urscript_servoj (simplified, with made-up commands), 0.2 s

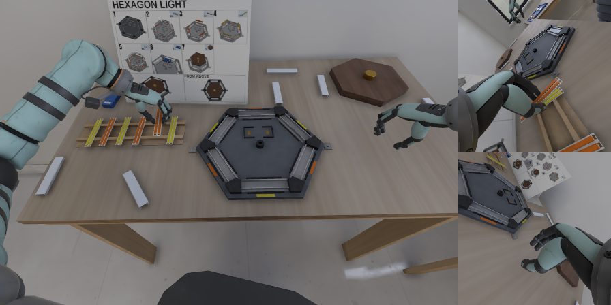R joints 55 81 -44 111 105 -59 15, 511 -255 122, 4 3 -100, 73 68 6, 32, tips 12 17 104, 17 62 105, 3 62 105. L joints 42 61 -18 87 128 -98 -22, 514 308 73, -2 -4 -100, -29 96 -3, 15, tips 13 -25 104, 18 -53 105, 4 -52 105. Torso joints 229. Base. Head 12 46. Camera 145 17 493, 57 14 -81, 21 -98 -3
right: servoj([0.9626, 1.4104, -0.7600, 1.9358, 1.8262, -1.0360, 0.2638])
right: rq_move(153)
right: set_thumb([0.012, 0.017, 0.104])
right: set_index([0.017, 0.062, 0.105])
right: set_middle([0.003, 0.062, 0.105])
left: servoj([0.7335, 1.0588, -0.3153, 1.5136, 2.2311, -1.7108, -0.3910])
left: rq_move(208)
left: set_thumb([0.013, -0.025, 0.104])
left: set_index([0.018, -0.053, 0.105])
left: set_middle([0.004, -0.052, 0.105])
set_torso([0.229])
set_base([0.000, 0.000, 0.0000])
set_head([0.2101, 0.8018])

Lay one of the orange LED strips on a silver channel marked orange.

right: set_middle([0.003, 0.061, 0.105])
left: servoj([0.7373, 1.0650, -0.3592, 1.6421, 2.1679, -1.6345, -0.2106])
left: rq_move(254)
left: set_thumb([0.013, -0.029, 0.103])
left: set_index([0.018, -0.051, 0.104])
left: set_middle([0.004, -0.051, 0.104])
set_base([0.000, 0.000, -0.0001])
